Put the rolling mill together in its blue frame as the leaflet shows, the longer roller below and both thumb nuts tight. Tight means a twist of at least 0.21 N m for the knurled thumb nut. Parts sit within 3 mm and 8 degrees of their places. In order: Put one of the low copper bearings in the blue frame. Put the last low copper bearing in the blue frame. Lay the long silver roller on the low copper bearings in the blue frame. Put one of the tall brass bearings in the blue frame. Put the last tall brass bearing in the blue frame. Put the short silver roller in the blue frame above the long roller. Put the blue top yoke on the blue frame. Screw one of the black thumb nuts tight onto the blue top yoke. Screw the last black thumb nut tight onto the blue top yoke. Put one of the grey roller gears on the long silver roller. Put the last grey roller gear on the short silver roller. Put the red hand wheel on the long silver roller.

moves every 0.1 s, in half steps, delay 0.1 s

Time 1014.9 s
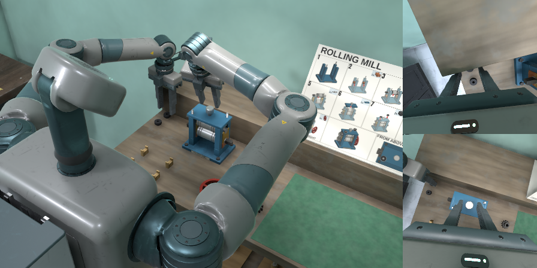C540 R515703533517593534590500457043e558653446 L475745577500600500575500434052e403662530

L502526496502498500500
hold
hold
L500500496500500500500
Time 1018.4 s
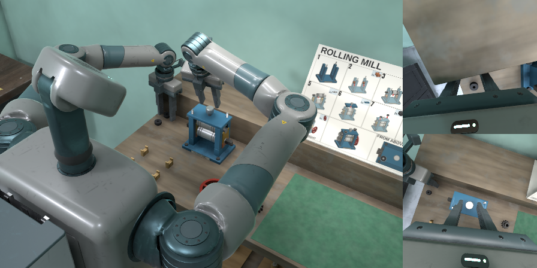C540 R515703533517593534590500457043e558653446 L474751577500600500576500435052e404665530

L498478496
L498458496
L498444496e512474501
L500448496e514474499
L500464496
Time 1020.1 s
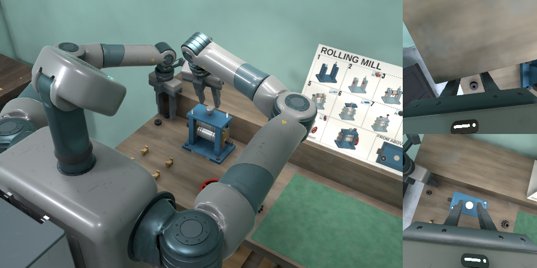C540 R515703533517593534590500457043e558653446 L475750577500600500575500434052e404664530

hold
L502478496
L502460498
L504448498
L502452498
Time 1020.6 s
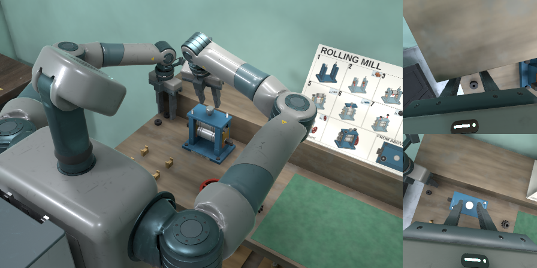C540 R515704533517593534590500457043e558653446 L475749577500600500575500434052e404663530

L502466498
hold
hold
hold
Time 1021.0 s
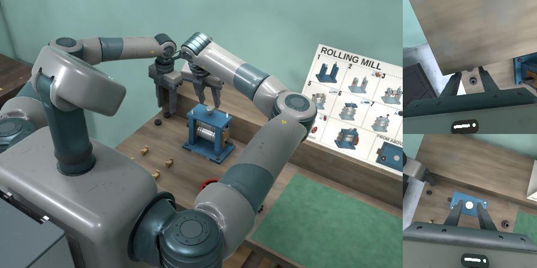C540 R515703533517593534590500457043e558653446 L475742577500600500575500434052e403660530

hold
L498520496
L498540496500498500500
L496550496
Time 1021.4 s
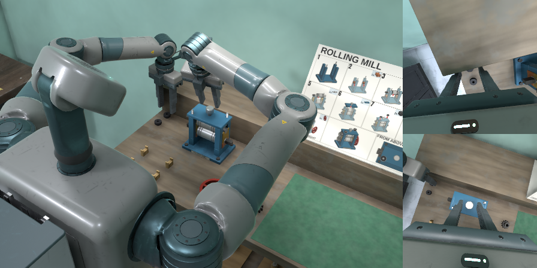C540 R515703533517593534590500457043e558653446 L475743578500600500575500434052e403660530

L498544496
L498526496
hold
hold
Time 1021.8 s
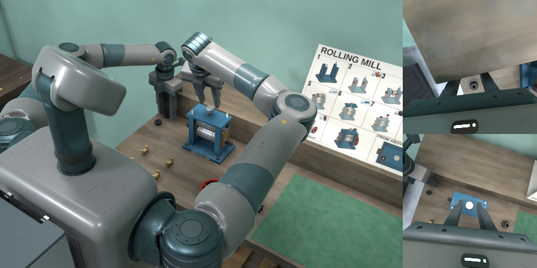C540 R515704533517593534590500457043e558653446 L475750578500600500576500435052e404664530

L500500496
hold
hold
L500478496
L500460494
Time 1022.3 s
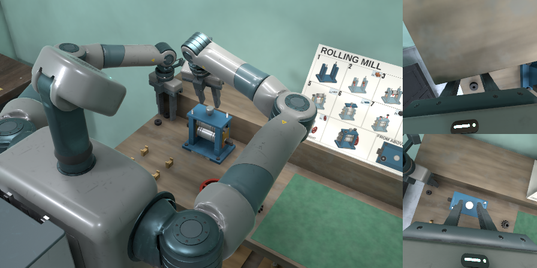C540 R515703533517593534590500457043e558653446 L475751577500600500576500435052e404664530

L500446494
L500452496
L500466498
L498482498498500500500
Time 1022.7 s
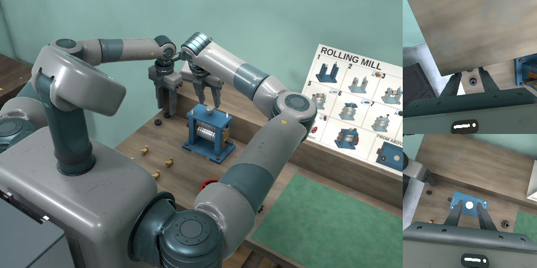C540 R515703533517593534590500457043e558653446 L475743577500600500576500435052e403661530

hold
hold
hold
hold
L498522496
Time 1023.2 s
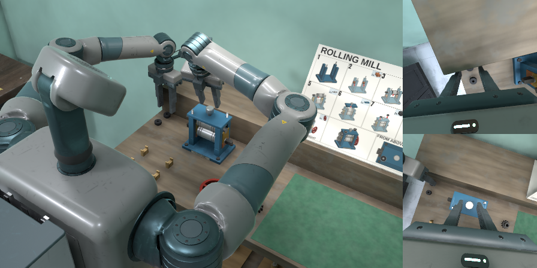C540 R515703533517593534590500457043e558653446 L475742577500600499576500435052e403660530

L498544496502502500500
L498554496
L500546496
L500528496
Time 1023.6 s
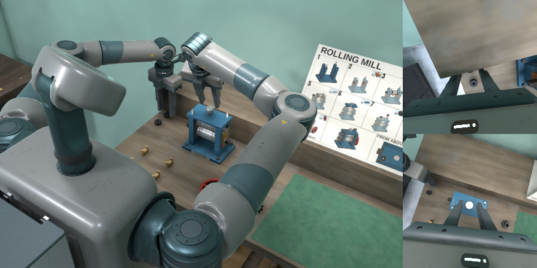C540 R515703533517593534590500457043e558653446 L474747577500600500575500434052e403663530

hold
hold
hold
hold
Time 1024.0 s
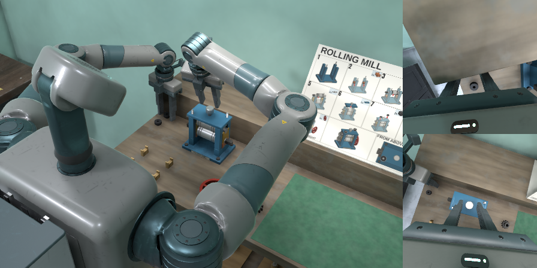C540 R515703533517593534590500457043e558653446 L475751577500600500575500434052e404665530

L500478496
L500458496
L502446496
L502450496
L500466496
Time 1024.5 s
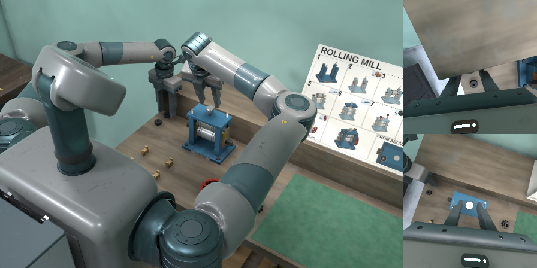C540 R515703533517593534590500457043e558653446 L475746577500600500575500434052e403662530

hold
hold
hold
L498520498500498500500
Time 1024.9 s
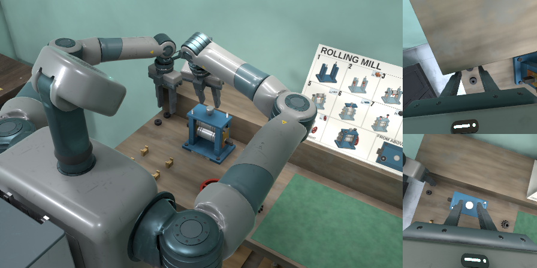C540 R515703533517593534590500457043e558653446 L475742577500600500575500434052e403660530

L498540498
L498550498
L500544498
L502526496
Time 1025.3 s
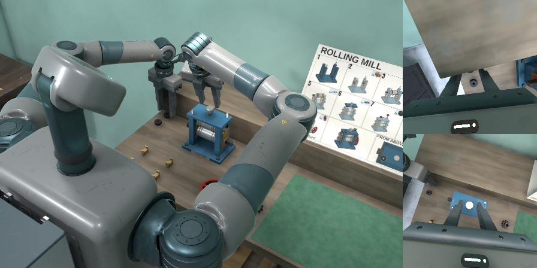C540 R515703533517593534590500457043e558653446 L475746577500600500576500435052e403663530

hold
L500502496
hold
hold
L500478496
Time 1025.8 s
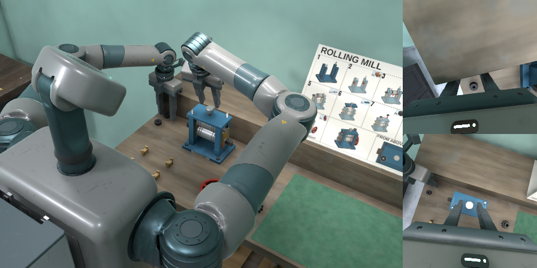C540 R515703533517593534590500457043e558653446 L475751577500600500576500435052e404665530

L500456496
L500444496
L500450496
L500468496
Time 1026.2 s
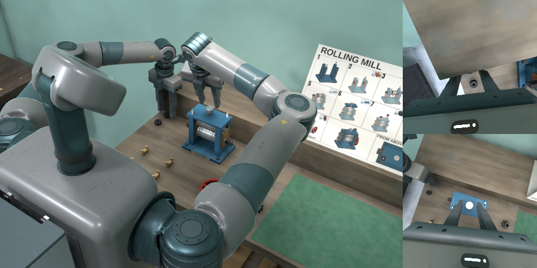C540 R515704533517593534590500457043e558653446 L475747578500600500576500435052e403662530

hold
hold
hold
L498520496500500502500
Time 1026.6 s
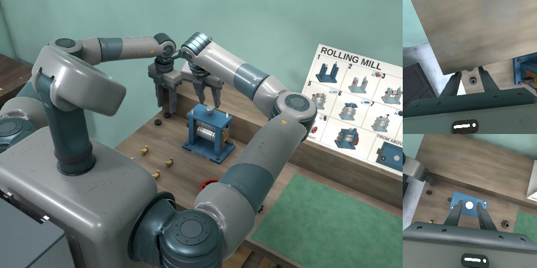C540 R515704533517593534590500457043e558653446 L475742577500600500576500435052e403661530

L498542496e532524497
L498554496
L500546498
L498528498
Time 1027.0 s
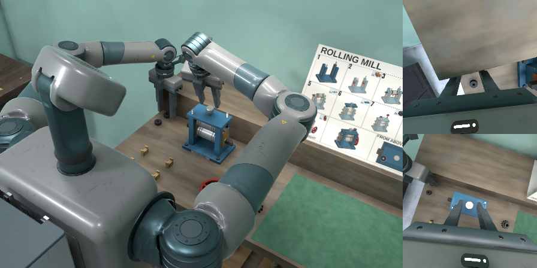C540 R515703533517593534590500457043e558653446 L475748577499600500576500435052e404663530

hold
hold
hold
hold
L500478496
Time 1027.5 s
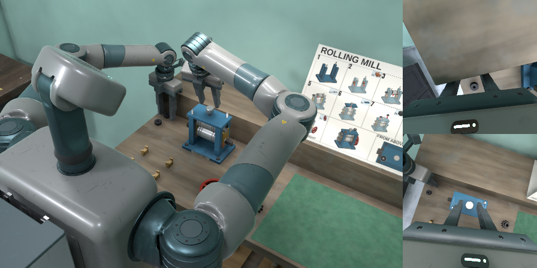C540 R515703533517593534590500457043e558653446 L475751578499600500576500435052e405664530

L500458496
L502446496
L500452496
L500466498
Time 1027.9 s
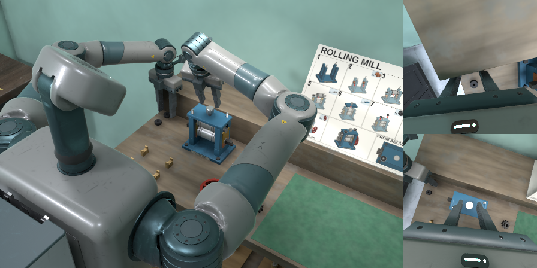C540 R515703533517593534590500457043e558653446 L475746578499600500576500435052e404662530

L500482498
hold
hold
hold
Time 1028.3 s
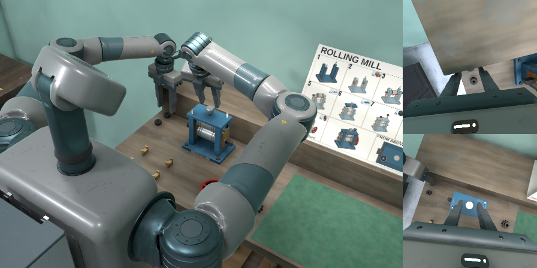C540 R515703533517593534590500457043e558653446 L475742578499600500576500435052e404660530

L500520494
L500542492
L498552492
L498544494
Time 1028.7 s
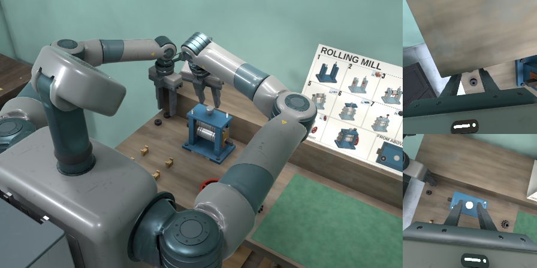C540 R515703533517593534590500457043e558653446 L475746577499600500576500435052e404661530

L498526496
hold
L500504496500500498500
hold
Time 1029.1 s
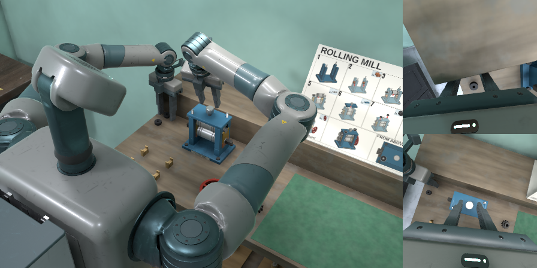C540 R515703533517593534590500457043e558653446 L475751577499600500576500435052e404664530

hold
hold
L500478496
L500458496
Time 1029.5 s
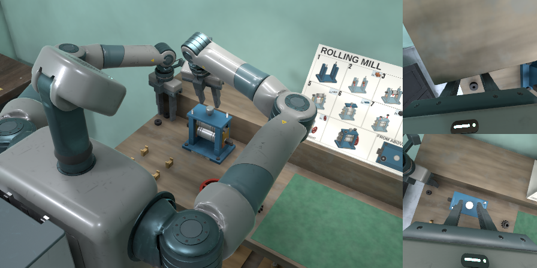C540 R515703533517593534590500457043e558653446 L475751577500600499576500435052e404665530

L500446498
L500452498
L500468498
hold
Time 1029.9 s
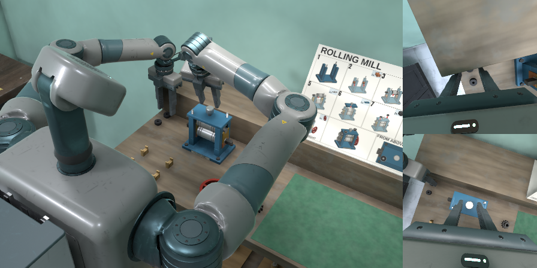C540 R515703533517593534590500457043e558653446 L475743577500600500576500435052e403661530

L498494496
hold
hold
hold
L500518498
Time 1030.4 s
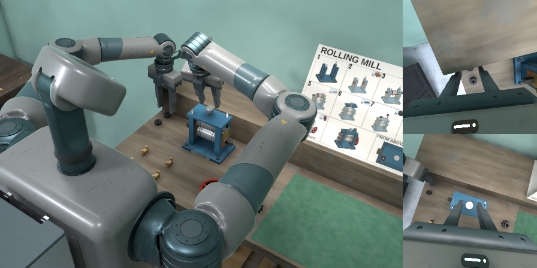C540 R515703533517593534590500457043e558653446 L475742577500600500576500435052e403660530

L498538498502502500500
L498550496
L498544496
L500528496
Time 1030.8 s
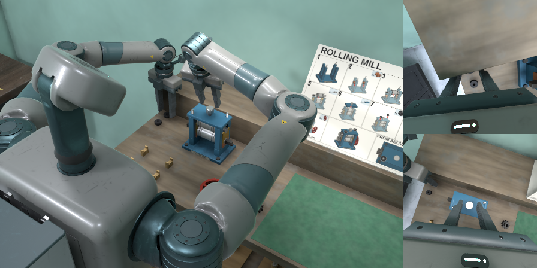C540 R515703533517593534590500457043e558653446 L474747578500600500575500434052e403663530

hold
hold
hold
hold
L500478496
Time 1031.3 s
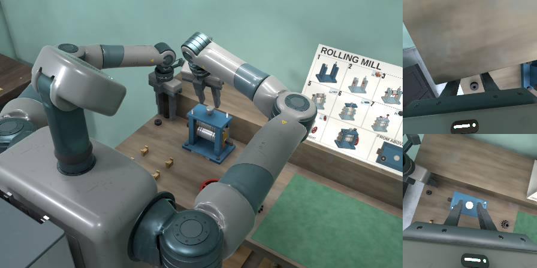C540 R515703533517593534590500457043e558653446 L474751577500600500575500434052e404665530

L502458494
L502446494
L502450494
L500466494
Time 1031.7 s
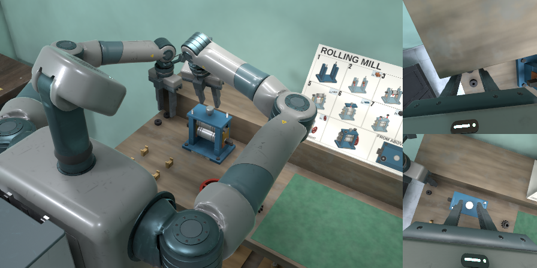C540 R515703533517593534590500457043e558652446 L475745577500600500575500434052e403662530

hold
L500494496
hold
hold
L498520498500498502500
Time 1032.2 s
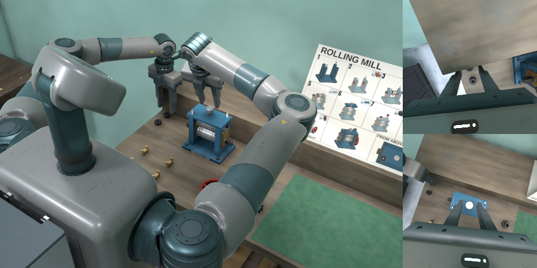C540 R515703533517593534590500457043e558653446 L475742577500600500575500434052e403660530

L498542498
L498552498
L498546498500500500500
L498528496
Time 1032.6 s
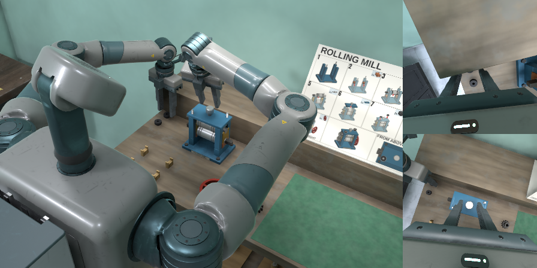C540 R515703533517593534590500457043e558653446 L475747577499600500576500435052e404663530

hold
hold
hold
L500478496
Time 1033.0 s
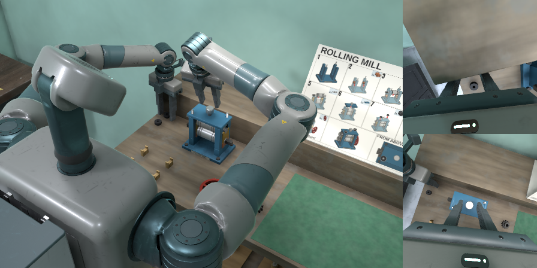C540 R515703533517593534590500457043e558653446 L475751577499600500576500435052e404665530

L500458496
L502446496
L502450496
L502468496e522486499
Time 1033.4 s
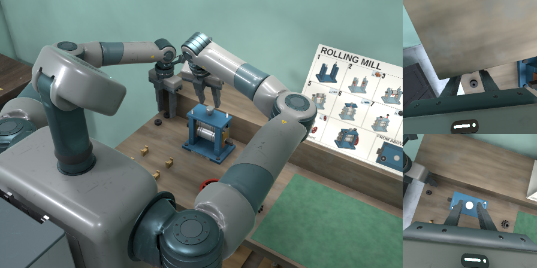C540 R515704533517593534590500457043e558652446 L475747577500600500576500435052e403663530

L502482496
hold
hold
hold
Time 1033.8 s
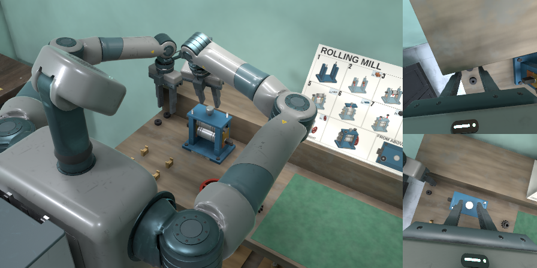C540 R515703533517593534590500457043e558652446 L475742577500600500576500435052e403660530

L498518498
L498538498
L498550498
L498544496
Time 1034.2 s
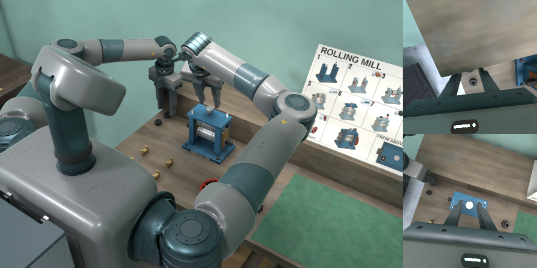C540 R515703533517593534590500457043e558652446 L475746577499600500576500435052e404661530

L498528496
hold
hold
hold
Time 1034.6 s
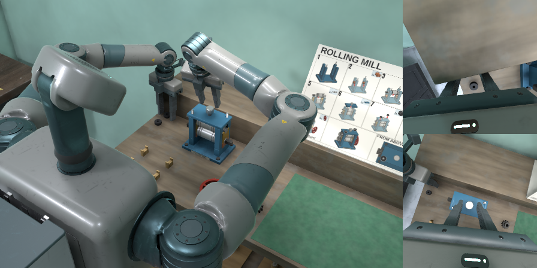C540 R515704533517593534590500457043e558652446 L475751577499600500576500435052e404664530

L500498496
hold
L500488496
L500468496
L500454498
L502450498500500498500
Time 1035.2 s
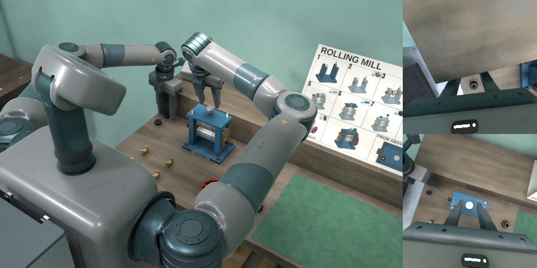C540 R515704533517593534590500457043e558652446 L475750577499600500576500435052e404663530

L502460496
L500474496
hold
hold
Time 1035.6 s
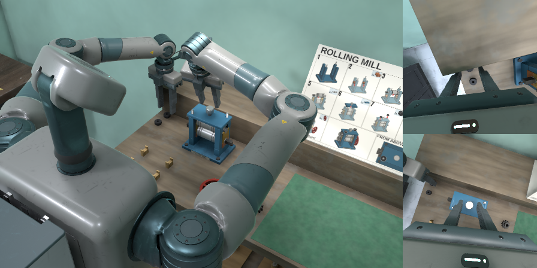C540 R515703533517593534590500457043e558652446 L475742577500600500576500435052e403660530

hold
L500520498
L500540496
L498552496
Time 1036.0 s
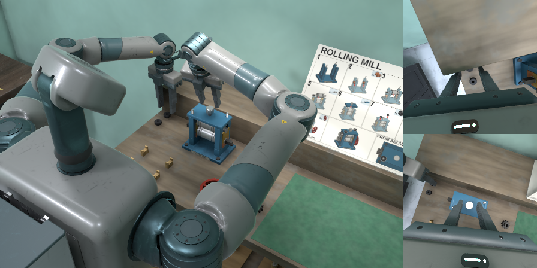C540 R515703533517593534590500457043e558652446 L475743577500600500576500435052e403660530

L498546496
L498528496
hold
hold
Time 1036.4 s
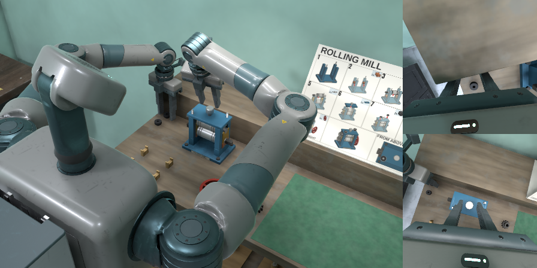C540 R515704533517593534590500457043e558652446 L475751577500600500576500435052e404664530

hold
L500478498
L500460500
L500448500
L500452498500500502500
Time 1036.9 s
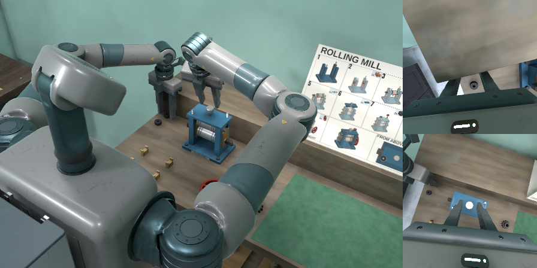C540 R515704533517593534590500457043e558652446 L475750577500600500576500435052e403663530

L500468498
L500482498
hold
hold
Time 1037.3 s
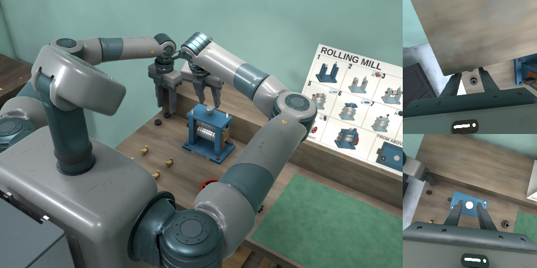C540 R515703533517593534590500457043e558652446 L475742578500600500576500435052e404660530

hold
L500520494
L500540494
L498550494
L500544494
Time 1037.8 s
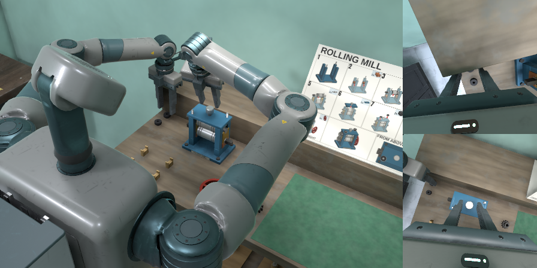C540 R515703533517593534590500457043e558652446 L475745578499600500576500435052e404662530

L498528494
hold
L500502496502500498500
hold
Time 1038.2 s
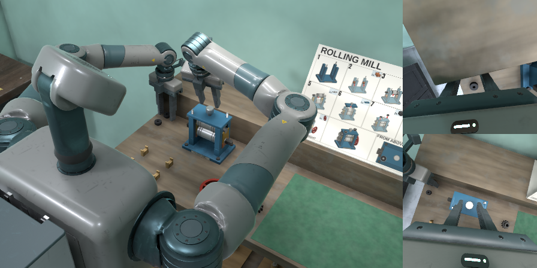C540 R515703533517593534590500457043e558652446 L475751577499600500576500435052e404665530

hold
hold
L500478496
L498458496
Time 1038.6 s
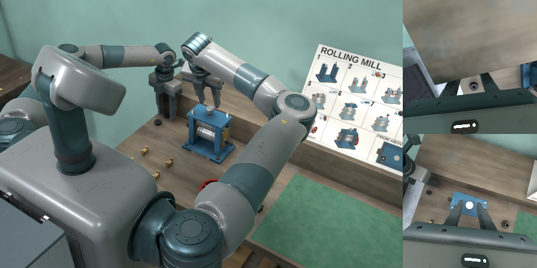C540 R515703533517593534590500457043e558652446 L475751577500600500576500435052e404665530

L500444498
L500448498
L500466498
hold
